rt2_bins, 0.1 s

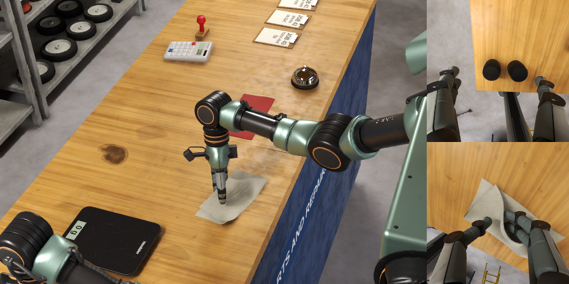R 589 -363 955, -10 18 -98, 43 -88 -21, 20, tips 0 -19 145, 12 18 147, -12 18 147. L 657 237 1150, 0 0 -100, 0 -100 0, 126, tips 0 75 145, 12 -74 147, -12 -74 147. Camera 65 800 2182, 32 -70 -64, -93 -37 -6

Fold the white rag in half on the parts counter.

0 130 127 128 128 128 132 217 128 128 128 128 128 128 128 128 128 128 128 128 128 128 128 0 128 128 128 128 128 128 128 128 128
